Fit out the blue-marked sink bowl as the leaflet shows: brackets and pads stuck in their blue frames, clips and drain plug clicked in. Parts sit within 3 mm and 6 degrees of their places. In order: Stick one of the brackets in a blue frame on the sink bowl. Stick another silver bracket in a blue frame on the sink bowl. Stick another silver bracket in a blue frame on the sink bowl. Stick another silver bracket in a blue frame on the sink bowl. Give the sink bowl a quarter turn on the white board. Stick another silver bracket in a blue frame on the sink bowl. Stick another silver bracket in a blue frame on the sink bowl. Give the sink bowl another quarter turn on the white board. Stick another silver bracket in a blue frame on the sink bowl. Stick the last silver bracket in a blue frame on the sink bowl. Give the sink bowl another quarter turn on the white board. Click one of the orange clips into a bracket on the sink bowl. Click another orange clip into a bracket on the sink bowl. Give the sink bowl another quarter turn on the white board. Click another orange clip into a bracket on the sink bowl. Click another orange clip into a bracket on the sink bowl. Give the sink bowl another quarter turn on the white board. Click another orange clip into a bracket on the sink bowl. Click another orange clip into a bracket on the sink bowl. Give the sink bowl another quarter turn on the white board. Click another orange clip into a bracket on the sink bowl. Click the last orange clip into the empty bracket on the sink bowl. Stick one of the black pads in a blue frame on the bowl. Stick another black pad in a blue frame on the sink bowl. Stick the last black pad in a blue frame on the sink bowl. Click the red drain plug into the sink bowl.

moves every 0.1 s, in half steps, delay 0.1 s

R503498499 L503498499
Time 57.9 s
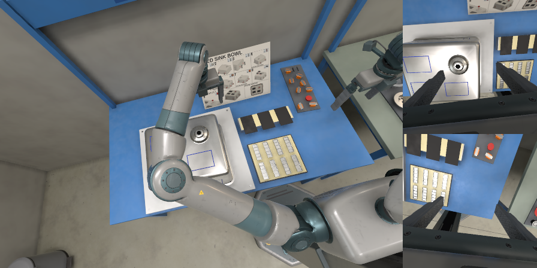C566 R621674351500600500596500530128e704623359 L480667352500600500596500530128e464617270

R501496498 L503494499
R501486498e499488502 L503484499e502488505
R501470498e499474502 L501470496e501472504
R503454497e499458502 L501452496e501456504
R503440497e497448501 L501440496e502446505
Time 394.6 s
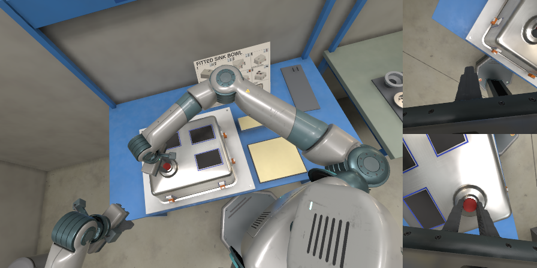C566 R433705299500600500472500404032e503627347 L411680241500600500559500581000e397635161

R503500499499500502500
hold
hold
hold
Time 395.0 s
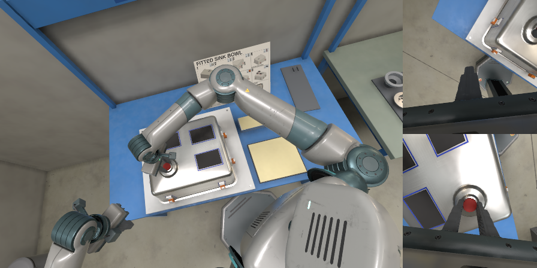C566 R433705299499600500472500404032e504627347 L411680241500600500559500581000e397635161

hold
R503502499
R503506499
R503512499
R503518499
R503524499
R503528499
R503530499
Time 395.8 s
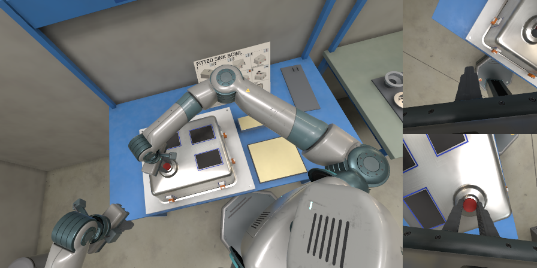C566 R433705299499600500472500404032e504627347 L411680241500600500559500581000e397635161

R503528499
R504518499
R504506499
R504500499
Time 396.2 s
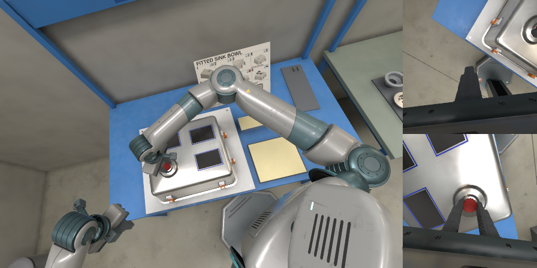C566 R433705299498600500471500404032e504628347 L411680241500600500559500581000e397635161

R504496499
hold
hold
hold
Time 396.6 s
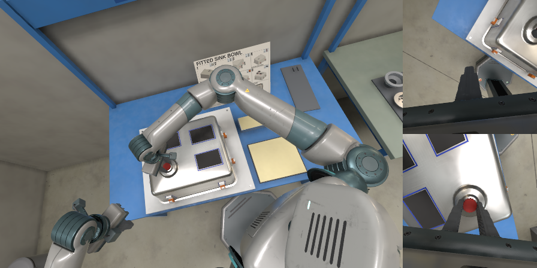C566 R433705299499600500472500404032e504628347 L411680241500600500559500581000e397635161

hold
R503496499500500500522
hold
hold
hold
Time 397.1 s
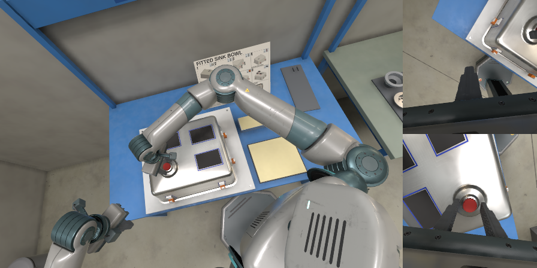C566 R433705299499600500472500404054e504628347 L411680241500600500559500581000e397635161

R504498499
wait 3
R503486499 L504498499500500500540
R503472499 L503498499500500500540
R505446498e502464494 L503498499500500500540
